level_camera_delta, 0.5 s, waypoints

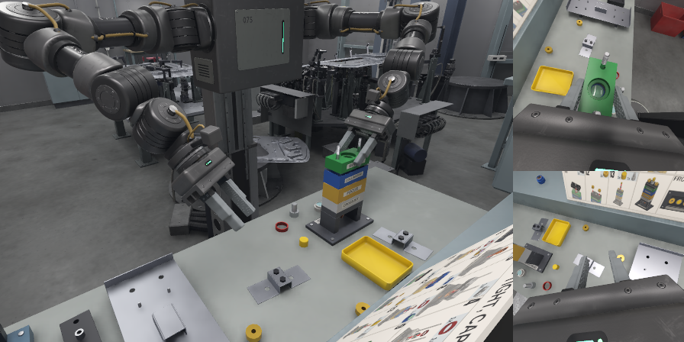R -32 312 448, 65 71 -27, -38 0 -92, 37. L 225 319 706, -58 69 -43, -58 2 81, 52. Base. Camera 528, -1 45 89, 100 2 0

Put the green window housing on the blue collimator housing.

R501499501500500500500 L501505502503500499490 B500500500
